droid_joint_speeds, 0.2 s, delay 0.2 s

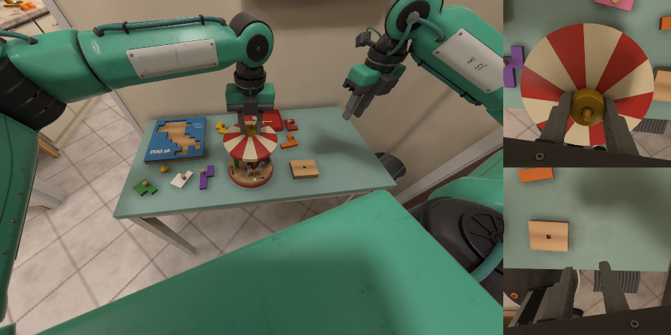R joints 91 86 -65 125 -74 112 -134, 385 -431 230, 0 0 -100, -5 -100 0, 27. L joints 105 -3 -89 88 105 -91 71, 468 -162 194, 0 0 -100, -34 -94 0, 34. Torso joints 510. Camera 122 -29 512, 55 -22 -80, -37 -93 0

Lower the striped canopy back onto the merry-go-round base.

[0.00, 0.00, 0.00, 0.00, 0.00, 0.00, 0.00, 0.76, 0.00, -0.01, 0.00, -0.01, 0.00, 0.00, 0.00, 0.78, 0.000]
